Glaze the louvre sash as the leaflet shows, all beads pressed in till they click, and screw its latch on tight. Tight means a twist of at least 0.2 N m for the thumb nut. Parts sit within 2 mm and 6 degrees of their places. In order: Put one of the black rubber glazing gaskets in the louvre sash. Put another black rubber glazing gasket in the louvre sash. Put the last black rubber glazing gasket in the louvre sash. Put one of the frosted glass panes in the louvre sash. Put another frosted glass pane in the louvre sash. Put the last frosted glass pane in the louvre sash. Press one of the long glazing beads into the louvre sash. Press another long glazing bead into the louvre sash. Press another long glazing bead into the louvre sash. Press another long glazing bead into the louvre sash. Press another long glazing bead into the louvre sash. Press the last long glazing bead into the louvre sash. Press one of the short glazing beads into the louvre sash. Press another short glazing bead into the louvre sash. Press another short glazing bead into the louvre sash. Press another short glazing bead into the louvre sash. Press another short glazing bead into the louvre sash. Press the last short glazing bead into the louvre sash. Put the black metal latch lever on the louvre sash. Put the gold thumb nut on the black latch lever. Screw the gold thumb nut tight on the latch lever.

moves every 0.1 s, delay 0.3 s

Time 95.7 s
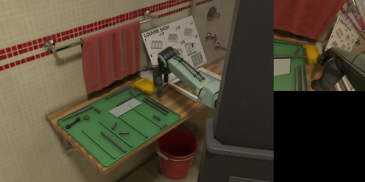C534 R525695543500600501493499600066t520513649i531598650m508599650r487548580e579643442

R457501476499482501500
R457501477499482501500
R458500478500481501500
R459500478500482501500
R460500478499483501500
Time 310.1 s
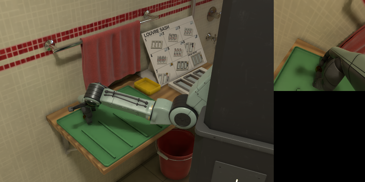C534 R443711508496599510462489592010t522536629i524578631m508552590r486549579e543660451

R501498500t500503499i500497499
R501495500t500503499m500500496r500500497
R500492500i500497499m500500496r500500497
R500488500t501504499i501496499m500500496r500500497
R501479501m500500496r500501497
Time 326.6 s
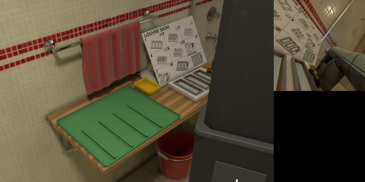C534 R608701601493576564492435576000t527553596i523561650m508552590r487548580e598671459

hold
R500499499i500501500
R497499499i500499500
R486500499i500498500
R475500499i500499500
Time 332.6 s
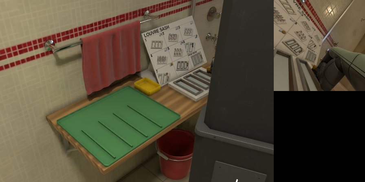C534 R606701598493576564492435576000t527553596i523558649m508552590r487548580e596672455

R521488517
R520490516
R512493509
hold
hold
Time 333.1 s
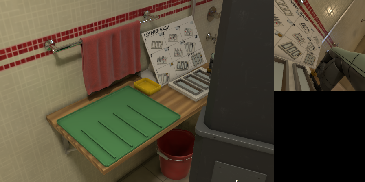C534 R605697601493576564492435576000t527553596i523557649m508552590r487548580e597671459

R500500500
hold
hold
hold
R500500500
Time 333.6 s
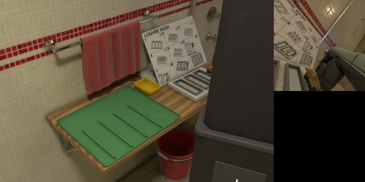C534 R609694604493576564492435576000t527553596i523558649m508552590r487548580e598670462

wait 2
Rt500500502i499503501m500500501
Rt499499518i499520505m499501513
R500500500t496481544i500537506m498512537
Rt494448547i504549501m499545553
Rt494441529i506540498m501569542
R500500500t497457507i507530495m502548520
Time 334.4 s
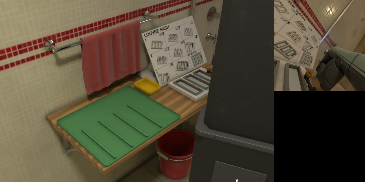C534 R609694604493576564492435576000t526553609i522571652m508552600r487548580e598670462

Rt497471497m501527502
Rt497469493m500511499
Rt496467491m500508499
Rt495464489
Rt495461487
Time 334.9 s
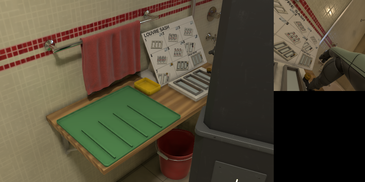C534 R609693606493576565492435575095t522508652i530625649m508620651r487548580e599670463

R501507495497497499500t496484496i500497501m500497500
R501508494495494499500t496492497i500493501m500493500
R501508495493490499500t497497498i500490501m500490500
R501506498491487498500t496496498i500490500m500490500
R500503500490485497500t496497498i500491499m500490500
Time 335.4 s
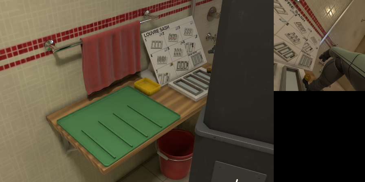C534 R608693606492576564490436576098t523507651i530623650m508623650r487548580e599670464

R500502501491485496500t496499499i500491500m500490500
R500501501491485496500t496501499i500491500m500489500
R500501501491485496500t497504500i500490500m500489500
R500500502491484496500t497506500i500490500m500489500
R498500503492484496500t499508500i500490500m500489500
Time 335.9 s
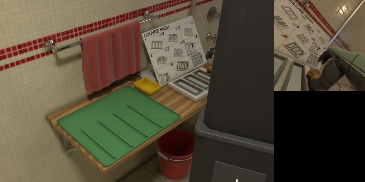C534 R607695605482586548469448580071t523517649i530606650m508607650r487548580e604667472

R498500503492485495500t499508500i500489500m500490500
R498500502492485494500t500508500i500489500m500490500
R497499501493485494500t500502500i500494500m500495500
R497500502493485494500t500503500i500495500m500495500
R497500502493486494500m500498499r500500499
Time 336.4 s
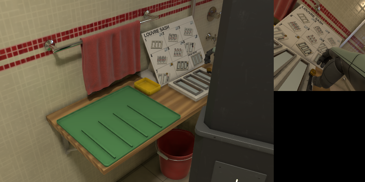C534 R606696605478593528442464574043t519527649i530589650m508589650r487548580e610658488

R496500502494486493500t500506499i500496499m500496499r500500497
R496500502495485492500t500500499i500499500m501500500r500500499
R497500502495485492500t500499500m500499501r500500501
R497500501495486493500
R496500501496487493500
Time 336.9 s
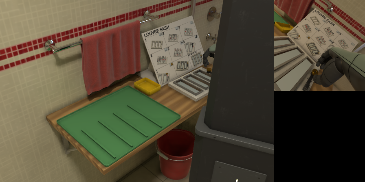C534 R605697606485598511420481557030t520532648i530581650m508582649r487548578e614647502

R496500501497489494500
R497500500498491495500
R498500500498493496500
R499500500499495497500
hold
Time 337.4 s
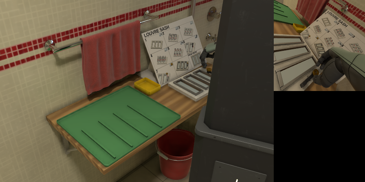C534 R603697606496600502407495537033t519530649i530582650m508581650r487548580e613634515

hold
hold
hold
R500503500499500499500
R500506500
R500507500
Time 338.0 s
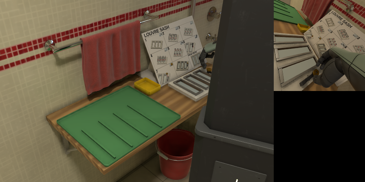C534 R603697606499600500405499531033t519530649i530582650m508581650r487548580e613630518

R500506500
R501504500
hold
R500501500
hold
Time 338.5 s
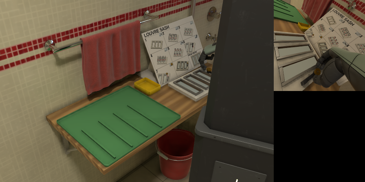C534 R603700606500600499405500531033t519530649i530582650m508581650r487548580e613629519

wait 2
Rt500503500i500496500m500496500
Rt500505500i500494500m500494500
Ri500494500m500494500
Rt500504500i500494500m500494500
Rt500504500i500494499m500499499
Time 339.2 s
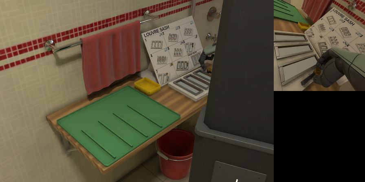C534 R603700606500600499405500531029t520532649i530580650m508579650r487548580e613629519

Rt500499500i500496500
R501500500500504500500t500503499i500498499m500496498r500500499
R501500500500511500500t501507498i500497499m500494499r500500497
R501500499500516500500t501508498i499496498r500500496
R500500499501518500500t501508498r500500496
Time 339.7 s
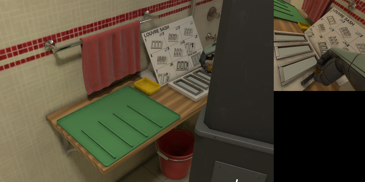C534 R603700606500600500405500531021t520535649i531574651m508576650r487548580e613629519

R500500499501518500500t501508498i499495499m500494498r500500497
R500500500500518500500t501509498i499495499r500500497
R500500500500522500500m500494497r500501497
R500500500500529500500i499495498r500501497
R500500500500533500500t501507498r500501497
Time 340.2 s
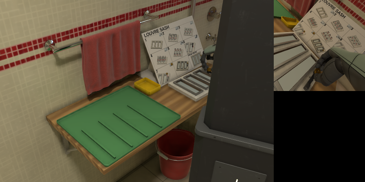C534 R603700606500600500419500559018t519537648i531574650m508575650r487548574e610641509

R500500500501534500500t501508498r500501497
R500501500501533499500r500501497
R500501500500532499500r500501498
R501500500500532500500r500501499
R501501500500532500500
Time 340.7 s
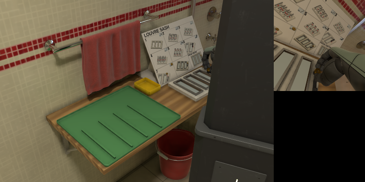C534 R603700606499600500465500594018t520537648i531573650m508574650r487550569e604653497

R500501500500531499500
R500500499500531499500
R500501500500532499500
R500501500500533499500
R500500499500533499500
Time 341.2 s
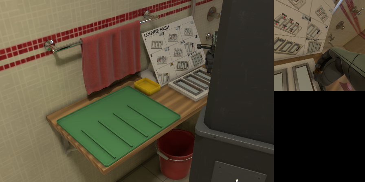C534 R603700606499600500518500598018t520537648i531573650m508574650r487551568e596658491

R500500500500533500500
R501501499499534500500
R501500499499535500500
R500500499500530499500
R500500499500516499500m500496499
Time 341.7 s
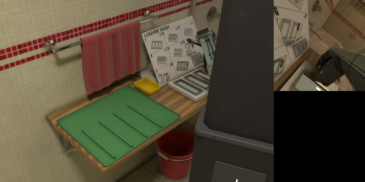C534 R603700606500600501577500564018t520536648i531573650m508574649r487551568e589654496

hold
hold
hold
Rt500506498i500497499m500498499
Rt500501500i500499500m500499500
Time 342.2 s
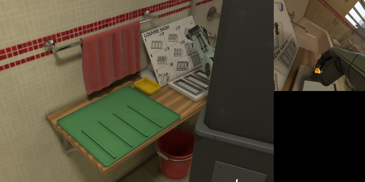C534 R603700606500600501594499534018t521536648i531574650m508573650r487551568e585647506

Rt500499500i500501500m500501500
hold
Rt500499500i500501500m500501500
Ri500501500m500502500
Rt500496500i499504500m500504500
Rt499495500i499507500m500506500r500498505
Rt499497500i500505500r500499506
Rt499500500i500502500r500499506
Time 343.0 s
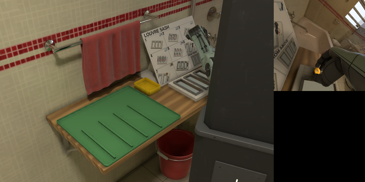C534 R603700605500600500594499534022t521534649i531576650m508575650r487551568e585647505

R500500500500494500500r500499506
R500500500500480500500r500499506
R500500500500469500500r500499504
R501500500500465500500
R501500500500466500500
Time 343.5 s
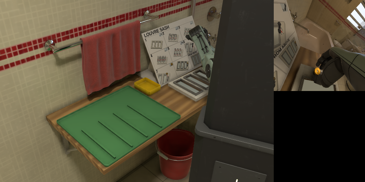C534 R603700605500600500591500542032t520531649i530582650m509581650r487549577e585648505

R501500500501467501500
R500500500501467501500
R500500500500468500500
R501499500500468500500
R501499500500468501500
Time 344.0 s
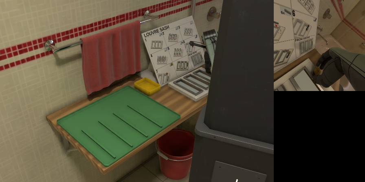C534 R603700605500600500548500588031t520531649i530581650m508581650r487548579e591657493

R500500500500468501500
R500500500501468501500
R501500500500468501500
R501499501500468501500
R501499501500467501500
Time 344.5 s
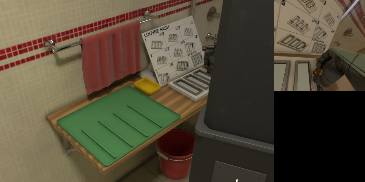C534 R603700605501600500489500599031t520531649i530581650m508581650r487548579e598657492

R500500500499466501500
R500499500499466501500
R501499500500471501500
R500499500500477501500
R500500499499479501500
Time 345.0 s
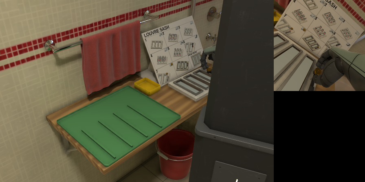C534 R603700606501600500433500574031t520531649i530581650m508581650r487548579e606649501

R500499500499479500500
R500499500500481500500
R500499500500488500500
hold
hold
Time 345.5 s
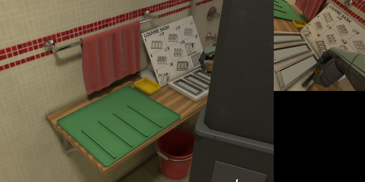C534 R603700606500600500407500537031t520531649i530581650m508581650r487548579e612634515

hold
Rt500502500i500498500m500498500
Rt500505500i500495500m500495500
Ri500495500m500495500
Rt500504500i500495500m500495500
Rt500504500i500495500m500495500
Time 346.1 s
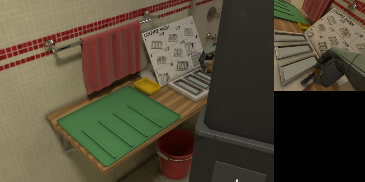C534 R603700606500600500405500531031t520531649i530581650m508581650r487548579e613629519

Rt500499500i500494500m500500499
R500500500500501500500t500502499i500499499m500498499
R500501500500509500500t500506498i500498498m499496498r500500499
R501500500500517500500t501509498r500500496
R500500499500521500500i499497499
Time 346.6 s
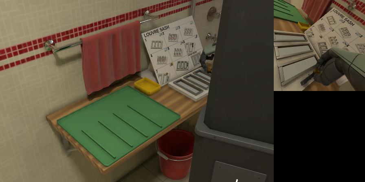C534 R603700606500600500405500531021t520535649i531574651m509575650r487548579e613629519

R500500499500521500500t501508498m500495498r500500496
R500500500500522500500t501509498i499495499m500494498r500500497
R500500500500526500500r500500497
R500500500501531500500r500501497
R500501499501534500500r500501497
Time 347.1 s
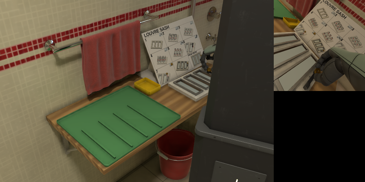C534 R603700606500600500418500557019t519537648i531574649m508575650r487548575e610642509

R500501500500534500500
R500501500500533500500r500501497
R500501500500532499500
R500501500500531499500
R500501500500531499500r500502499
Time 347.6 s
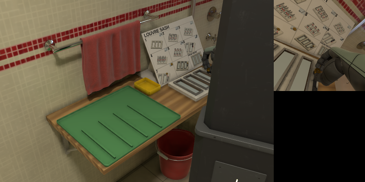C534 R603700606499600500463500593018t520537648i531574650m508575650r487549570e603654496

R500501499500532499500
R500501499500532499500
R500501500500532500500
R500501500500532500500
R500501500499533499500
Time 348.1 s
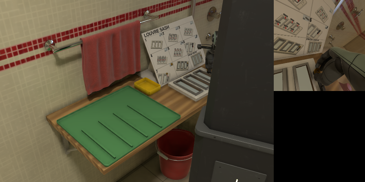C534 R603700605500600500523500597018t520538648i531574650m508574650r487552567e595658491

R500501500499534499500
R500501500500535499500
R500501499500535500500
R500501499499525500500
Rt500507498i499496499m500498499
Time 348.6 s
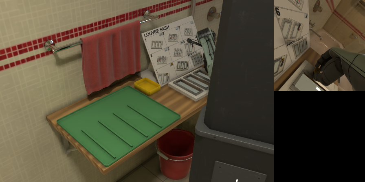C534 R603700605500600501576500565017t520537648i531574650m508573649r487552567e588654497

Rt500505499i499497499m500499500r500499502
R501501499500500500500
Rr500499503
Rt500505499r500499502
Rt500502500i500499500m500499500r500499500
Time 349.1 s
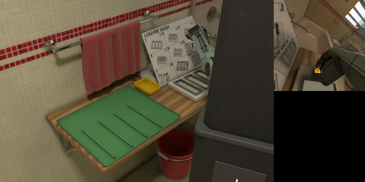C534 R603700605500600500594500534017t520537648i531574650m508573649r487552568e585647506

Rt500501500i500501500m500501500r500501498
Rt500500499
Rt500499500i500501500m500501500
Rt500499500i500501500m500502500
Rt500498500i500502500m500503500
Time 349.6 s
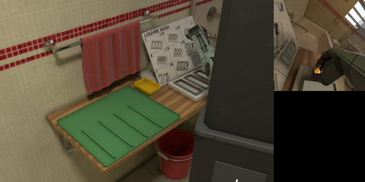C534 R603700605500600501594499534020t520536649i531575650m508574650r487551569e585647506

Rt500495500i500505500m500506500r500499502
Ri499505500r500498505
Rt500498500r500499506
R499500501500499500500i500501500r500499506
R499500501500489500500m500501500r500499506
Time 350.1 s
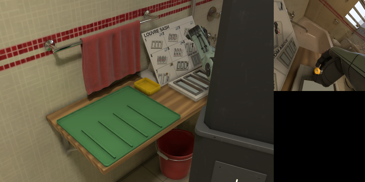C534 R603700605500600500594500534029t520531649i531579650m508579650r487551570e585647505

R500500500500474500500
R501499499500466500500
R501499499500465500500
R501500500501466500500
R501501500501467501500
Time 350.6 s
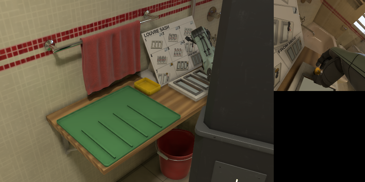C534 R603700605500600500582500557032t520531649i531581650m508581650r487549579e586651501

R500500500500468501500
R500499500501468501500
R501500500501468501500
R501500500500468500500
R501499501500468500500
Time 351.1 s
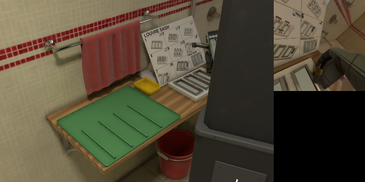C534 R603700605500600500533500594032t520531649i531581650m508581650r487549579e593658492

R501500501500468501500
R501500500500468502500
R501499500500467501500
R501499500500466501500
R500499500500466501500
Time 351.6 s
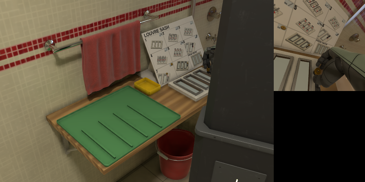C534 R603700606501600500478500598032t520531649i531581650m508581650r487549579e601656493

R500499500500468501500
R501499500500474501500
R501499500500478501500
R500500500499479500500
R500500501499479500500
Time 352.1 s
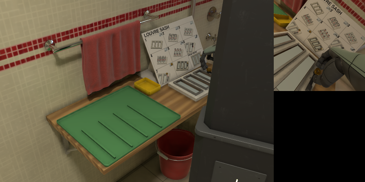C534 R603700606500600501422500563032t520531649i531581650m508581650r487549579e609645505

R500499500500483500500
R500499500500492500500
hold
R500499500500500500500
hold
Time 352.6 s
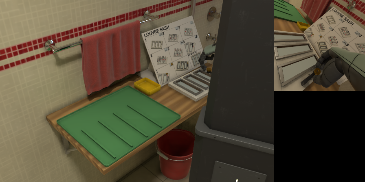C534 R603700606500600500405500531032t520531649i531581650m508581650r487549579e613630518

hold
Rt499503500i500497500m500497500
Rt499505500i500495500m500495500
Rt500505500i500495500
Rt500504500i500495500m500495500
Rt500501500i500495500m500495500
